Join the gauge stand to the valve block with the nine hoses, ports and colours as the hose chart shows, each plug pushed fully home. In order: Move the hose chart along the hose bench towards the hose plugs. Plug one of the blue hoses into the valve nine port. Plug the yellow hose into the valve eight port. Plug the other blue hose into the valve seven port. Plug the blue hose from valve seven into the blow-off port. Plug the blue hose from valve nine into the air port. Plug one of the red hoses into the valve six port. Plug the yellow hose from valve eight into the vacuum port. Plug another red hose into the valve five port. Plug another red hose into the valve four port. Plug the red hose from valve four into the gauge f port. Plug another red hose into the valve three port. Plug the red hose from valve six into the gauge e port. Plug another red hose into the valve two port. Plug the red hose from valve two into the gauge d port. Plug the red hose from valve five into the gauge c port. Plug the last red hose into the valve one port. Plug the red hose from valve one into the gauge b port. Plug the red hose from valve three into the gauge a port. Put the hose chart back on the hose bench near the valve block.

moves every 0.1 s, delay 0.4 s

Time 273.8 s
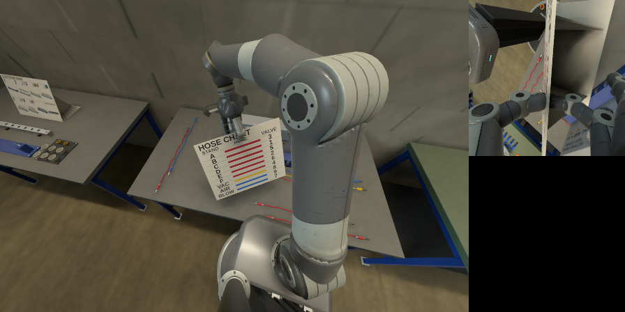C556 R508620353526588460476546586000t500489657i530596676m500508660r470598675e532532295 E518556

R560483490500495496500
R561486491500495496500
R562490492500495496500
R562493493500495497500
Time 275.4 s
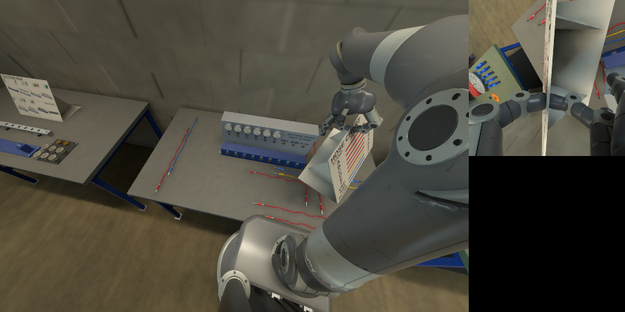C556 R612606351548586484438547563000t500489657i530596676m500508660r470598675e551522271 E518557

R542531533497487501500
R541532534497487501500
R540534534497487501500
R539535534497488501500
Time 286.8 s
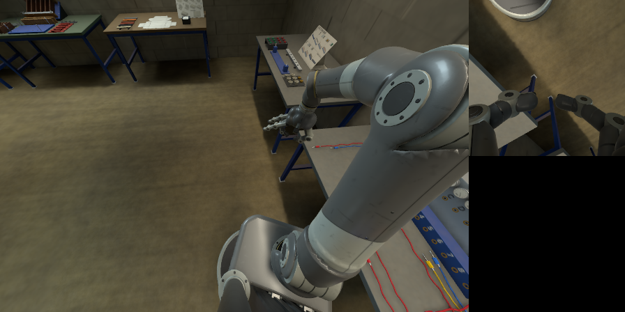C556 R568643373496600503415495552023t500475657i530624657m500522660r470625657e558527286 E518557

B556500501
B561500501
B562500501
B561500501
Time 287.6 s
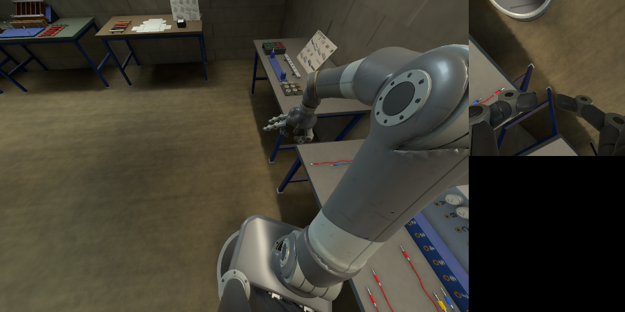C557 R568644373495600503415495552023t500475657i530624657m500522660r470625657e556527282 E518556

B521500500
B509500500
B503500494
B505500485
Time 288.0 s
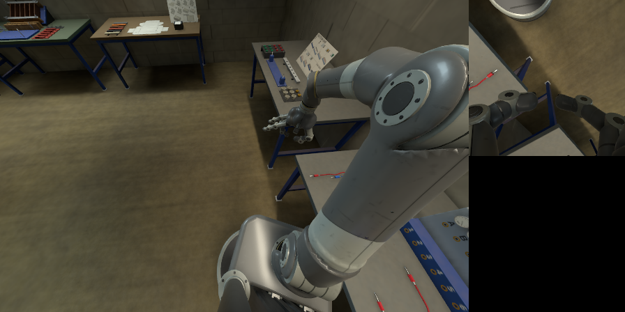C557 R568644373495600502415495552023t500475657i530624657m500522660r470625657e557527283 E518556

R501500500 B510500475
B515500466
R502501500 B518500456
B521499448
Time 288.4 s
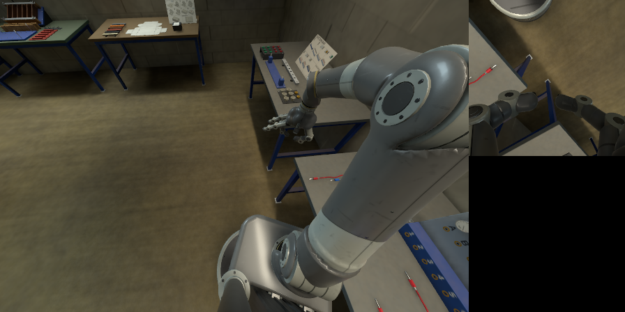C556 R568643374496600503415495552023t500475657i530624657m500522660r470625657e558527286 E518557

B525499441
R501500501 B528499435
R501500501 B530498430
B532498425
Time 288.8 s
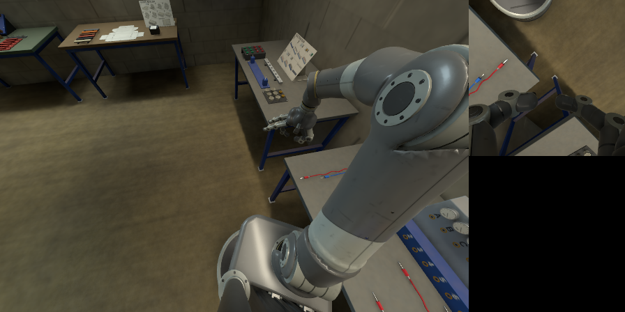C556 R568643373496600503415495552023t500475657i530624657m500522660r470625657e556527285 E518557

B533498423
B534498421
B534498421
B533498422
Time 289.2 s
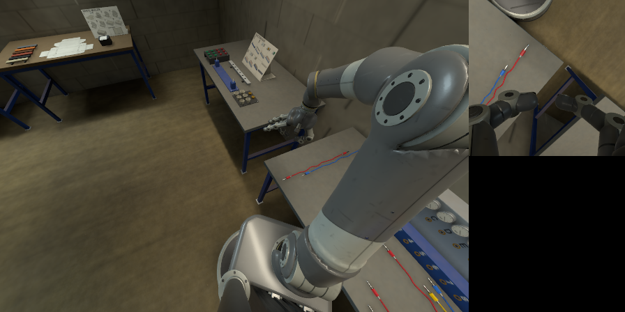C556 R568643373496600503415495552023t500475657i530624657m500522660r470625657e556527284 E518556

B532498424
B531498428
B529498433
B526498439
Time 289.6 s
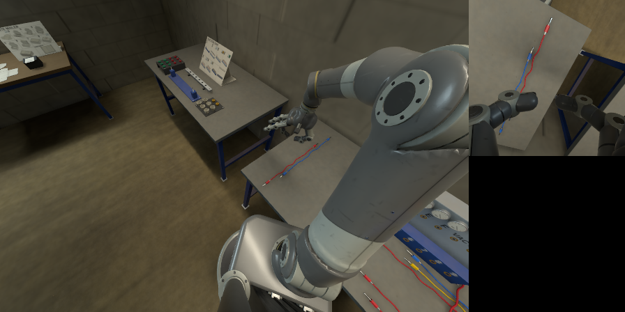C557 R568643373495600503415495552023t500475657i530624657m500522660r470625657e556527284 E518556

B523498447
B519499456
B516499465
R498499499 B512499473
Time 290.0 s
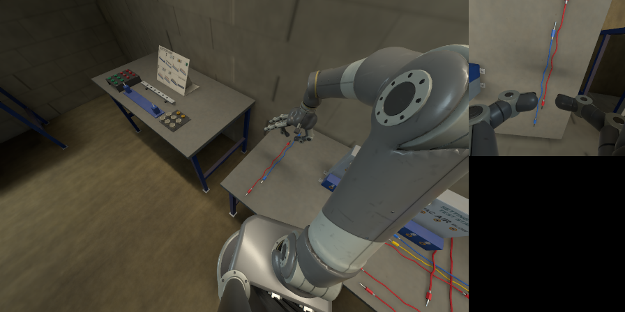C557 R568644373495600503415495552023t500475657i530624657m500522660r470625657e556527284 E518556

B507499483
R498500500
hold
hold
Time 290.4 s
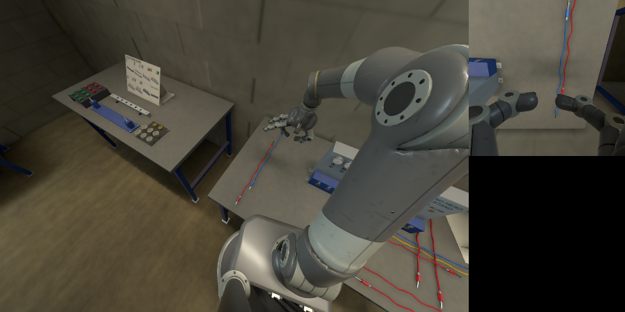C556 R568643373495600503415495552023t500475657i530624657m500522660r470625657e557527285 E518556

R501500500
hold
hold
hold
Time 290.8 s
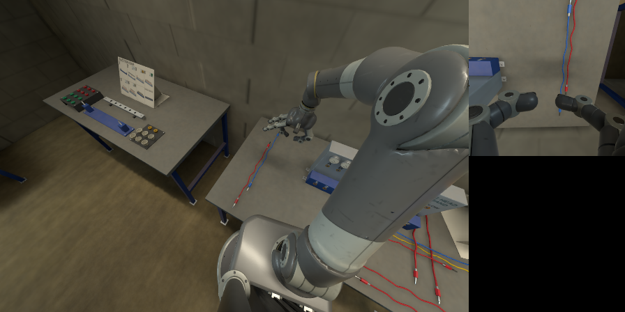C556 R568643373495600503415495552023t500475657i530624657m500522660r470625657e558527286 E518557

hold
B500500500 E494500
E474500
E444500
E411500
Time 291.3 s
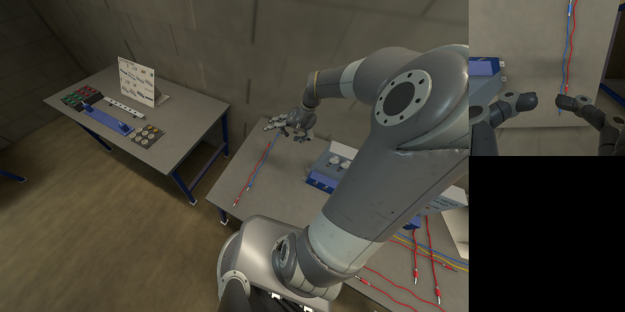C556 R568643373495600503415495552023t500475657i530624657m500522660r470625657e558527286 E518556

E383500
E365500
E360500
E367500
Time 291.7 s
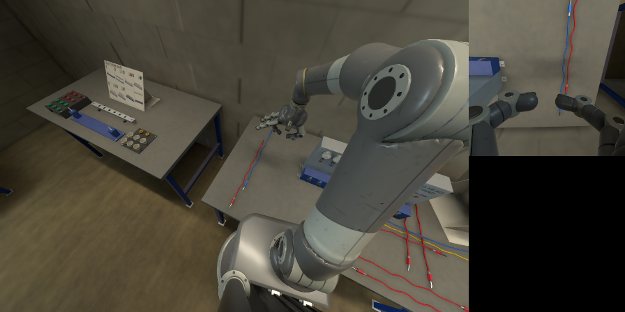C556 R554643379495600502410495543023t500475657i530624657m500522660r470625657e552527291 E513556

E386500
E416500
E451500
hold
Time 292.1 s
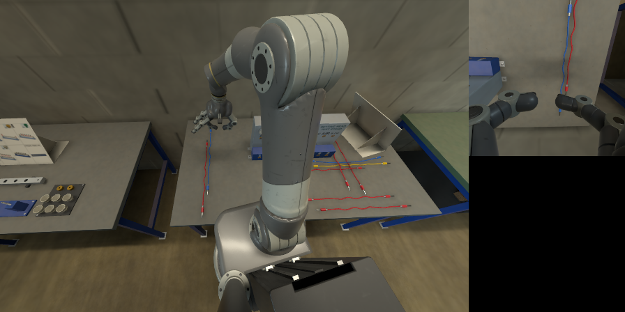C556 R470643386495600500401495490023t500475657i530624657m500522660r470625657e515527310 E481556

hold
hold
hold
hold
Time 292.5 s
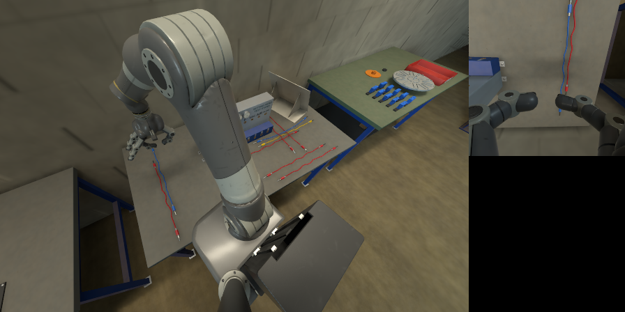C556 R411643361495600497413495451023t500475657i530624657m500522660r470625657e482527309 E457556

hold
R495506504501500500500
R488514508502500501500
R481523513502500502500
R476529517503500502500
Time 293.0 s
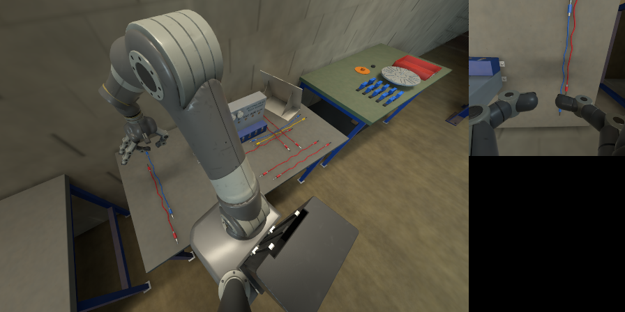C556 R407643358495600497415495448023t500475657i530624657m500522660r470625657e480527309 E456556

R471536522504500503500
R466542525505500503500
R464544526505500504500
R464544526506500504500
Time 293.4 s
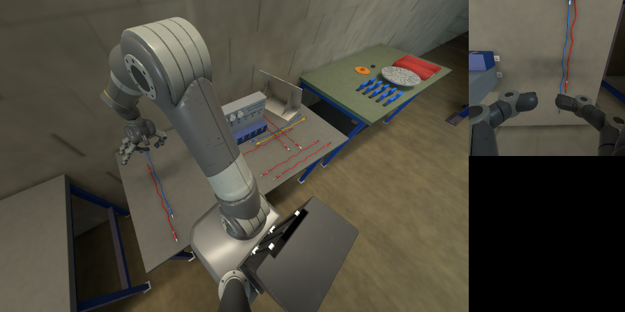C556 R401651363494600500415495448023t500475657i530625657m500522660r470625657e476530313 E456556

R465544526506500504500
R464544525506500504500
R463544526506500504500
R464543526506500504500
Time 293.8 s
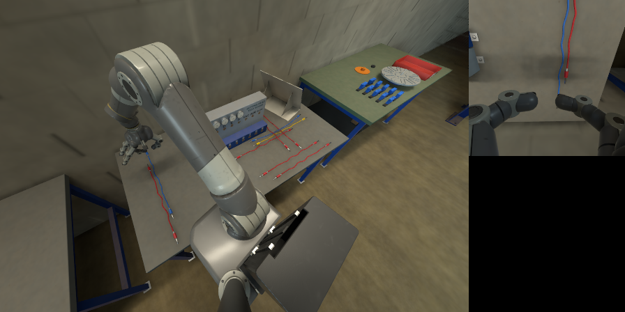C556 R386669374491599506415495448023t500475657i530625657m500522660r470625657e462541324 E456556

R467539523505500504500
R472533520505500504500
R478526516505500504500
R482521512
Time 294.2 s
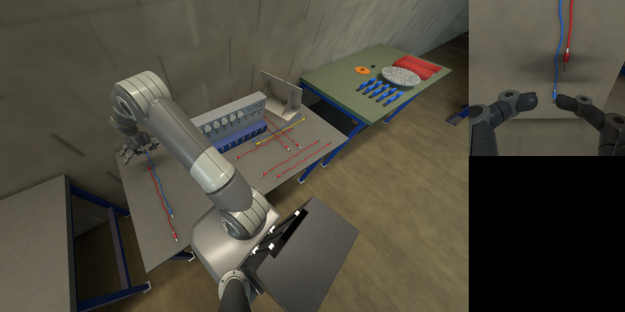C556 R370689385487598513415496448023t500475657i530625657m500522660r470625657e447559332 E456556

R487515509502500502500
R492510507502500502500
R496504504
hold
